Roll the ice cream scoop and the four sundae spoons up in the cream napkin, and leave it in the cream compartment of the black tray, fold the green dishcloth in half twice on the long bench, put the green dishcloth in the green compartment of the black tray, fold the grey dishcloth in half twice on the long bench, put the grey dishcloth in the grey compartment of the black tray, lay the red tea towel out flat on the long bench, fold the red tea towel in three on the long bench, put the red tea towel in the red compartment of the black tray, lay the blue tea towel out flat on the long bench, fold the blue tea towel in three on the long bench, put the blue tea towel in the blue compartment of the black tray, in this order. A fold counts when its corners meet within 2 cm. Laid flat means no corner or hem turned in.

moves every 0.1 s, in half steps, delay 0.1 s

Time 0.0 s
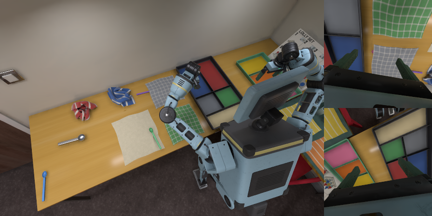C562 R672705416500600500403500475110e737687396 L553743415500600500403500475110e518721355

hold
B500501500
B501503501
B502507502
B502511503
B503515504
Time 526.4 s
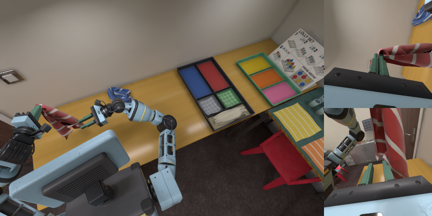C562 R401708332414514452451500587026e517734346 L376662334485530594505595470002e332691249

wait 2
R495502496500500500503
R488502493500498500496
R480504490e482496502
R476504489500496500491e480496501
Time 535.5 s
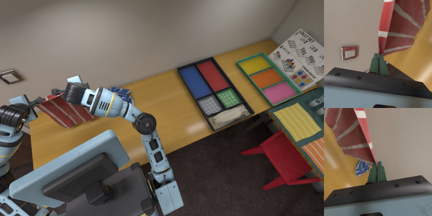C562 R404679374471570565472429564002e487678324 L350685351471571565529571435002e339692260

hold
hold
hold
hold
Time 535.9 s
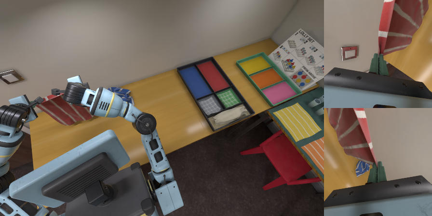C562 R404679374471570565472429564002e487678324 L350685351471571565529571435002e339692260

hold
hold
hold
hold
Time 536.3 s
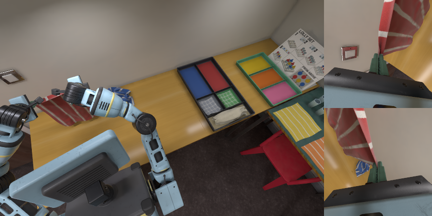C562 R404679375471570565472429564002e487678325 L350685351471571565529571435002e339692260

hold
hold
hold
R497500507504500500500 L495500507502500501500
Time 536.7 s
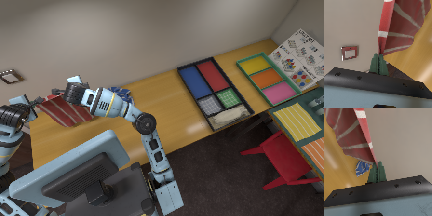C562 R404679374471570565472429564002e487678325 L350685351471571565529571435002e339692260

R493502517506500500500 L492502516504500501500
R487504529509500504500 L487504527506500502500
R484504537512500507500 L484506537507500503500
R482506540514500508500 L481506542507500505500
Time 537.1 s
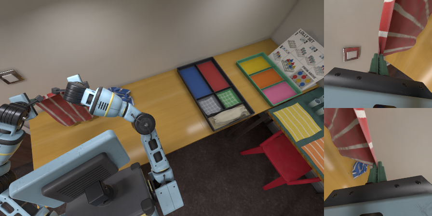C562 R402680379469566568473425560002e486679325 L348685355470568567528573438002e339693261

R484506541515500506500 L483504543507500505500
R484504541515500506500 L485504539507500503500
R483504538515500506500 L484506535507500503500
R486504531511500504500 L487504527507498503500
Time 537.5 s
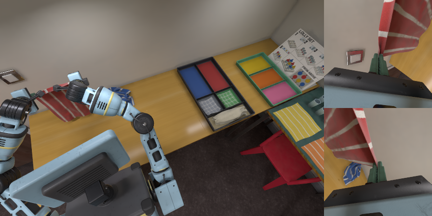C562 R399681388467557575477418552002e484682326 L345686364469564570526577441002e341694264

R490504520507500503500 L492504521
R498510506 L499512508
R502518494498500499500 L503522497498500499500
R507528488494500498500 L505532487494500498500
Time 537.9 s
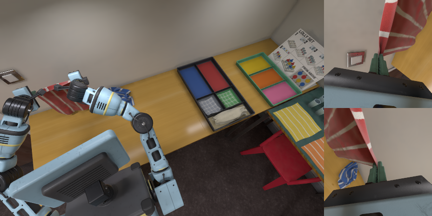C562 R397683391466553577478415549002e483684327 L343689367467562571525578443002e342696266

R509538482493500497500 L510538480493502497500
R511542478493500497500 L511540476493500497500
R512540475491500496500 L510540474491500495500
R513538471491500496500 L511538472490500494500
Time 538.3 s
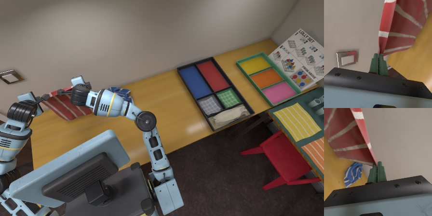C562 R399691387467558575476418553002e487686330 L345697363469566568527575440002e338699264

R512536468491500496500 L512536470489500496500
R514534469491500495500 L512534468491500496500
R514532469491500495500 L513534466489500496500
R515534467491500496500 L511534466489500496500
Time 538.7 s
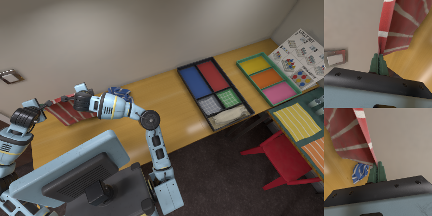C562 R402698380469564571474423558002e492687332 L348705356471572564529570434002e335702261

R515534467491500496500 L512534464489500496500
R515534467491500496500 L514534465490500494500
R516534465491500496500 L513532466491500496500
R516534465491500496500 L512532468491500496500
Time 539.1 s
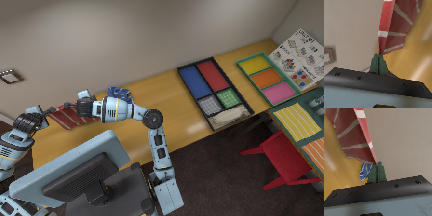C562 R405706373470569566472427563002e495688334 L351712348474577558531563429002e332705258

R516532465493500497500 L514532469489500496500
R515534467493500495500 L512534468489498496500
R513534466495500496500 L510534468489500496500
R513532466494500498500 L512534468491500496500
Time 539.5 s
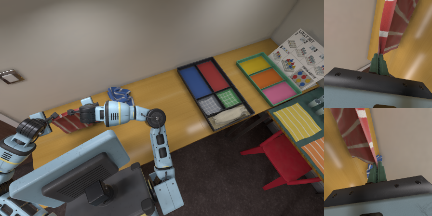C562 R409713365472573563470431566002e499690336 L354719342476582552533557425002e329708255

R517530468494500498500 L515532467491500496500
R518532470493500497500 L514532469489500496500
R515534472493500497500 L513530471490500494500
R513534471493500497500e510502502 L513530471491500496500
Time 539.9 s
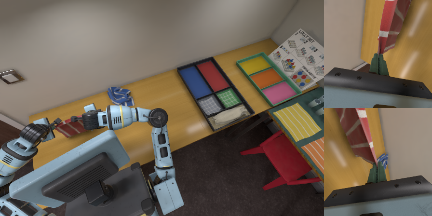C562 R412720358473576560469435569002e501692337 L357726335479586546535551421002e327711253

R514530469495500496500e508500501 L513530471491500496500e494504489
R512522475497500497500 L511526476491500496500
R509518482496500499500 L508520484
R505510491 L503514493496498499500
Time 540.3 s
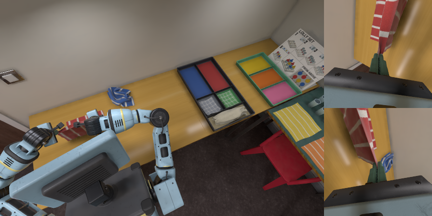C562 R414726353474578557468437571002e503693338 L360732329481589541536545418002e325712251

R501502496 L501504498
hold
R500500500
hold
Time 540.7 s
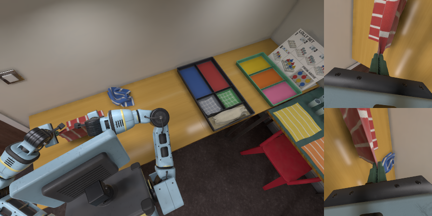C562 R415727352474578556468438572002e503693338 L360733329482590540537544418002e325713251

hold
hold
B492500500
B477500501
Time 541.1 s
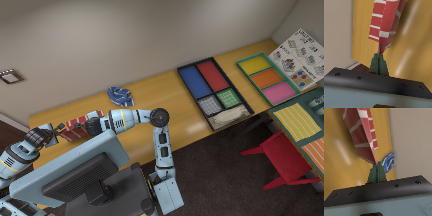C562 R415727352474578556468438572002e503693338 L360733329482590540537544418002e325713251

B462500501
B451499502
B447499502
B451500502
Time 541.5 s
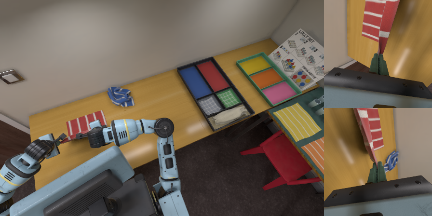C562 R421727336474578556467438571002e509693325 L367733312481590540537544418002e331713237

B461500501
B475500501
hold
hold
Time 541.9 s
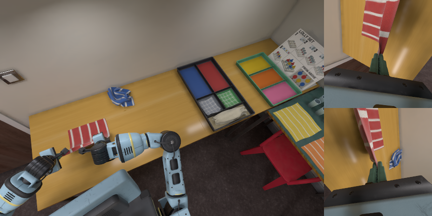C562 R427726321474578557467438571002e516693309 L373732297481590540537545419002e338713221

hold
hold
hold
hold
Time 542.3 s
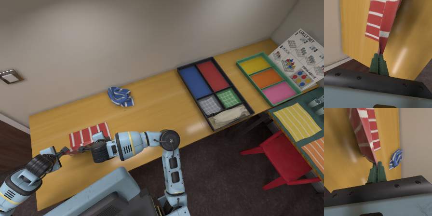C562 R427727323474578556467438571002e515693310 L372733299481590540538544418002e338713221

hold
hold
hold
hold
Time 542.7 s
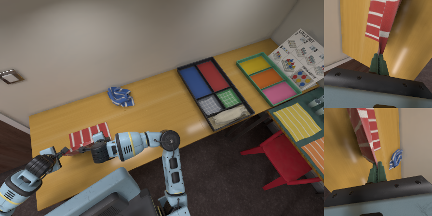C562 R427727322474578556467438571002e515693310 L372733299481590540538544418002e338713221

L500500500
hold
hold
hold
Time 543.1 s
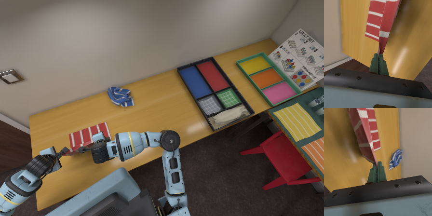C562 R427727322474578556467438571002e515693309 L372733299481590540538544418002e338713221

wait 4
R502508494 L502504494498500499500
R507516488498500499500 L505510487496500499500
R510522480496500499500 L508516479493500497500
R513526473494500498500 L510520474491500496500
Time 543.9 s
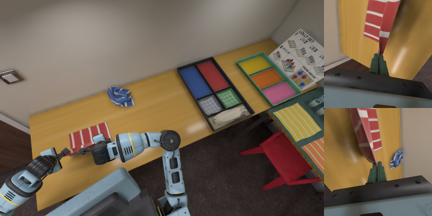C562 R428729321474579556467439572002e516694310 L373734297482591538538542418002e338713220

R513530471494502498500 L513526471489500496500
R512532470494502498500 L516528470489502496500
R512530468495500496500 L515528472489502496500
R512528468495500496500 L513528471490500494500
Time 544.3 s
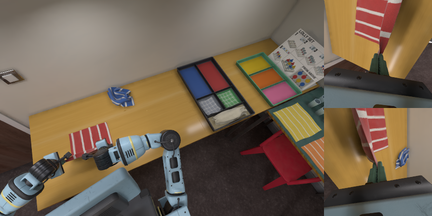C562 R430736314476581553467442574002e516696311 L376740291485594531538535414002e337715219

R514526469494502498500 L512530470491500495500
R513526471 L511530472491500496500
R513530471494500498500 L510528474489500496500
R513534471494500498500 L509528476487500495500
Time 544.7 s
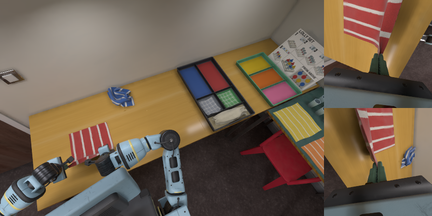C562 R433741307477583551466444576002e516697311 L379746284488596525539528412002e336718217

R512534475494500498500 L509530476487500495500
R512536475494500498500 L509530476487500495500
R510536474494500498500 L511530476488500493500
R508534473494500498500e493508502 L511532478488500493500
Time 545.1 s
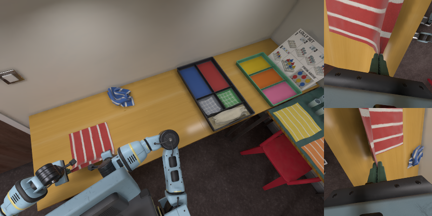C562 R436749302479585547465448578002e516701312 L381752279492598516540517410002e335721217

R508534473494500498500e493508502 L509530478487500495500
R508532475494500498500e493508502 L509530478487500495500
R509534478495500496500e492512503 L509530478487500495500
R509534478495500496500 L508530479488500493500
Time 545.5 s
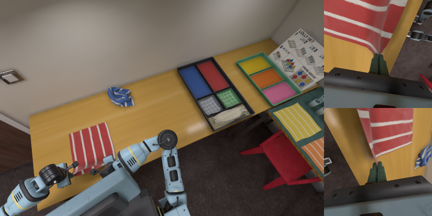C562 R438756296480588544465452580002e514703313 L383759274497600506541507409002e334724216

R511536478494500498500 L508530479488500493500
R512536481 L510532480487500495500
R514536480496500499500 L509532482489500496500
R512534479496498499500 L508532484489500496500e499510497
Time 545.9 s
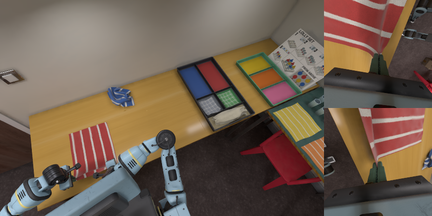C562 R440764292481589542464455581002e513706314 L385766270501600497541497409002e334727215

R509536478494500498500 L507532483491500496500e498508495
R506536479 L504532484493500495500
R506536479496500499500 L506532485493500495500
R506536479 L508528484493500497500
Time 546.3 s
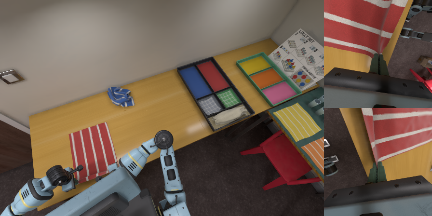C562 R442772287482590539463457583002e511711314 L386773266504599491541490409002e334730214

R507530481496500499500 L507522488494500498500
R507522488 L503514493496500499500
R505510493 L501508496
R501504498
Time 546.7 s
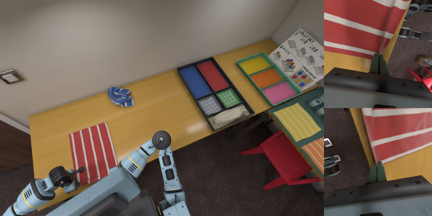C562 R444778284483591537463459583002e509715315 L387777264505599487541486410002e334732214

hold
R500500500
R500498500500500500514
R499498502500500500506 L500502500504500501500
R498498506500500500503 L502506501509502504500
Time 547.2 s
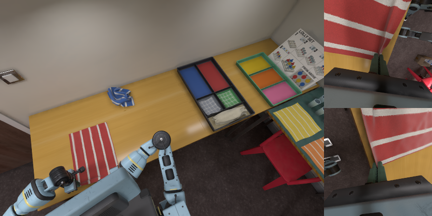C562 R444778283483591537463459583009e509715315 L387777264505599487541486410002e334733214

R497498507 L502508501511502504500
R497496507500500500506 L500506500511500504500
R498498506 L500506500511500504500
R498498506 L499506502511500504500
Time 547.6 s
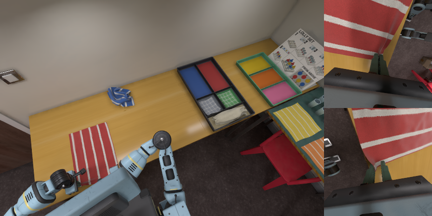C562 R443777285483591537463459583018e509715315 L388779264502600494540494409002e333733212

L502504501507500503500
R499500502 L500502500
hold
hold
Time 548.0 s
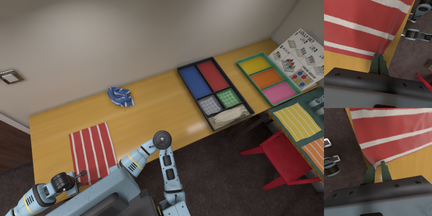C562 R443777286483591537463459583018e510715315 L388780264500600500540500408002e333734211

hold
hold
hold
L499502502
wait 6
L500504500
L501504498499500502515
L501502496499500502507
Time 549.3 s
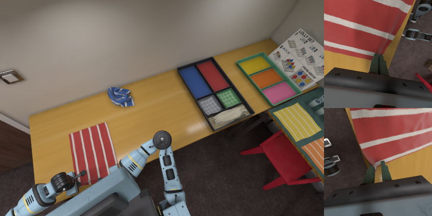C562 R443777286483591537463459583018e510715315 L388780265500600500540500408002e333734211

L502502494500500500508
L502502494
L502502494500500500509
L502502494
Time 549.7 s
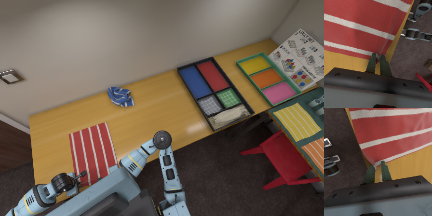C562 R443777286483591537463459583018e510715315 L388780264500600500540500409013e333734211

L503502493500500500506
L503502493
L502502494500500500505
L502502494
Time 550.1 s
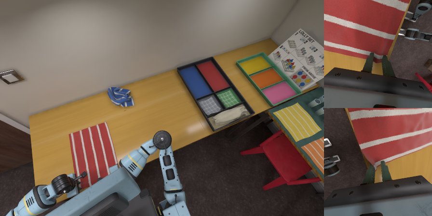C562 R443777286483591537463459583018e510715315 L389780262499600500540500409024e332734210

L503502493498500499506
L503502493
hold
hold
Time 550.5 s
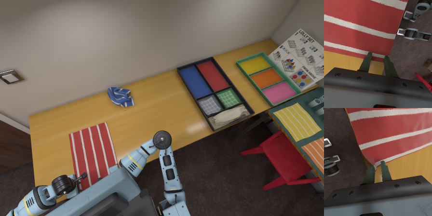C562 R443777286483591537463459583018e510715315 L389780261500600500540500408035e332734210

L501502498
hold
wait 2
R500488500 L498492499
R501478498500500500504 L499484497
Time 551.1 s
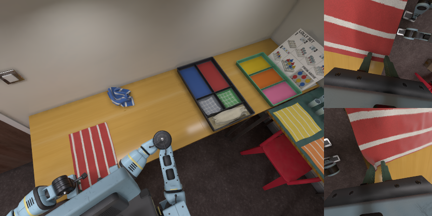C562 R443777286483591537463459583018e510715315 L389780261500600500540500409035e332734210

R501474496 L501478498
R501474496 L501476498502500501500
R501474496 L501478498
R500476500 L498478499
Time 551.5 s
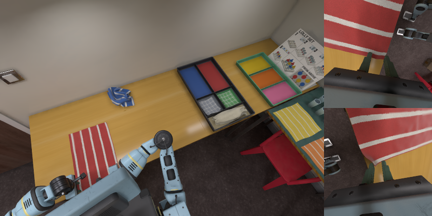C562 R443771285483591537463459583022e510712314 L389775260499600500540501409035e332732210

R500478506496500499500e510482497 L493478506502498501500
R499476514494500498504 L490474515504498501500
R495470524491500495500 L486464525506500502500
R491462529490500494506 L483454532507502503500
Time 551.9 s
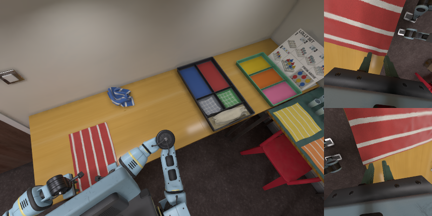C562 R443766287484593534462462585026e512708314 L388770262499600502541503409035e332730210

R490458532487500495500 L482450536507500503500
R491458533487500495504 L480450535509500504500
R491460535487500495500 L480450535509500504500
R490464532490500494500 L480450535509500505500e502466505
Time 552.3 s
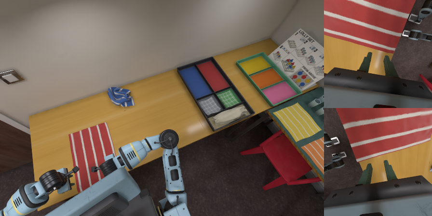C562 R441757294488596525461472588034e516706314 L384759270496600509540509409035e333725212

R491468529491500495500 L484460530507500505500e504466506
R494474521493498497500 L489472522e504476506
R498486512 L494486510502500501500e500492500
R500496504500500500505
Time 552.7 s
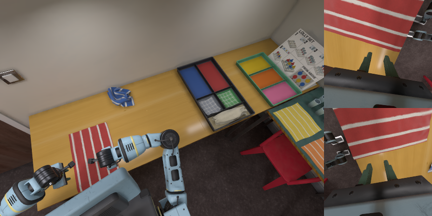C562 R439751299491598519459479589034e516705314 L380751276494599512540514410035e334719214

R500498500
R501500498500500500497
hold
hold
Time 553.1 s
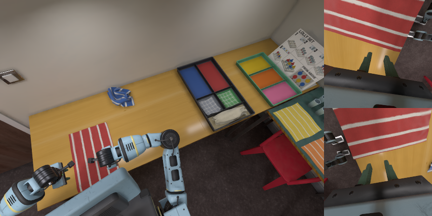C562 R439750300491598519459479589036e517705314 L380751276494599513540514410035e334719214

R492508510498500499500 L498506510498500499504
R486516520496500499500 L496514522
R480524531493500497500 L491524535496500499500
R475530537493502497505 L487528544494500498500
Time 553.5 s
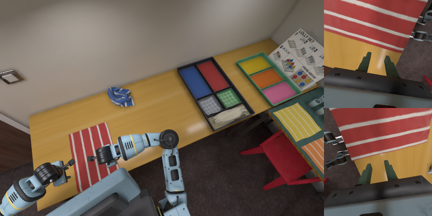C562 R437752302492598517459481589036e516706314 L380753279494599512540513409039e335720215

R475532542493502495500 L486530548494500498500
R478532545491500495500 L485532550494500498500
R474530544491500496500 L485530550495500496500
R473532543493500497500 L487530551495500496500
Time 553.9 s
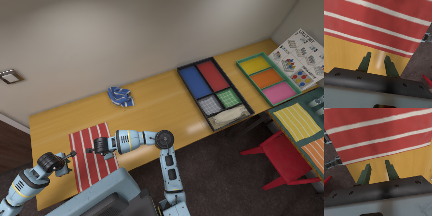C562 R432759312496599510459489591041e511711314 L376759289497600507541507409039e337723222

R471534542493500497500 L487530549494500498500
R473536543493500497503 L488532547494500498500
R474536546493500497500 L488532547494500498500
R474536544493500497497 L489534545496500499500
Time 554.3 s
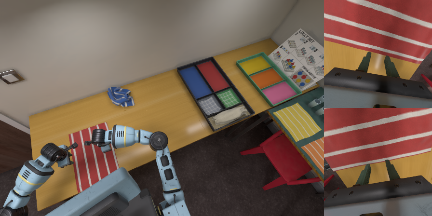C562 R426767321499600504459496591044e504716314 L374766300499600502541502409039e342726229

R479542533494500498500 L492542538498500499500
R483550521 L495550528
R487544512 L497544518
R492532505 L500530511
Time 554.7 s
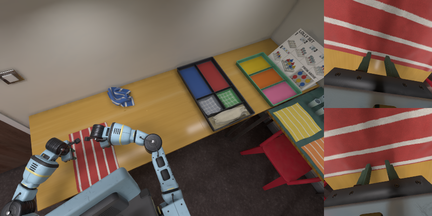C562 R421777328500600500459500591040e497722312 L372776307500600500541500409039e346730235

R495516502 L499516504
R499506502
L500500500
hold
hold
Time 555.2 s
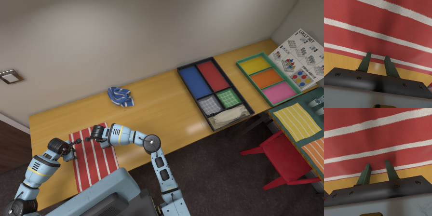C562 R420780328500600500459500591040e496725312 L372779308500600500541500409039e347731236

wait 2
R500502500 L500502500
R500504500 L500504500
R500504500 L500504500
R499506502 L500504500
R499506504 L499504502
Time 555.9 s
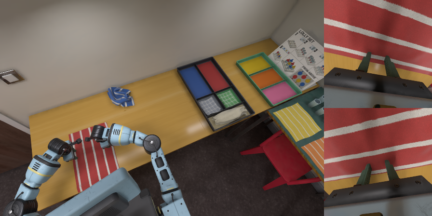C562 R420780328500600500459500591040e496725312 L372779308500600501541501409039e347732236

R497504507 L499506504
R496504509 L498506506
R494504510 L498504506
R493504512 L495506507
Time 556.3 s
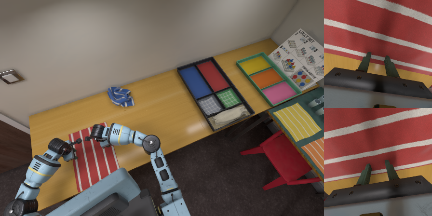C562 R420780329500600500459500591040e495725311 L372780309500600500541501409039e347732236

R494504510
R496504509 L498504506
R497504507
hold
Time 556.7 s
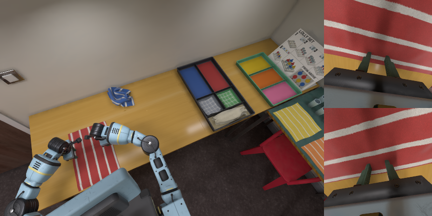C562 R419780331500600500459500591040e493725311 L371780310500600500541500409039e348732237

hold
hold
R500492500 L500492500
R503476497 L502478501
R513458494 L510460497
